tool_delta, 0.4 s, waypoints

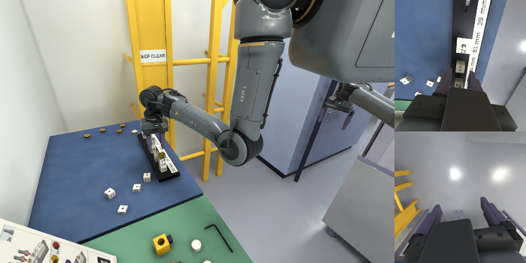R 665 403 822, 0 100 0, 64 0 -77, 94. L -152 444 644, 0 100 0, 92 0 38, 40. Base. Camera 538, 2 50 87, 100 -3 0

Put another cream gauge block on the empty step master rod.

R500500500 L554489453500500530500 B500500500
